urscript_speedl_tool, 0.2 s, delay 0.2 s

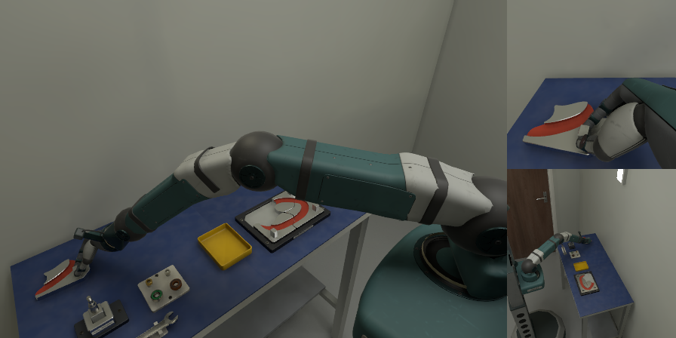R -465 613 516, -57 71 -41, -46 14 88, 2, tips 14 34 124, 16 59 125, 6 43 70. Camera 643, -2 54 84, 100 4 0

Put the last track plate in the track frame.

speedl(in_tool([0.014, -0.013, -0.186, 0.04, -0.41, -0.20]), a=5)
rq_move(255)
set_thumb([0.000, 0.000, 0.000])
set_index([0.000, 0.000, 0.000])
set_middle([0.000, 0.001, -0.009])
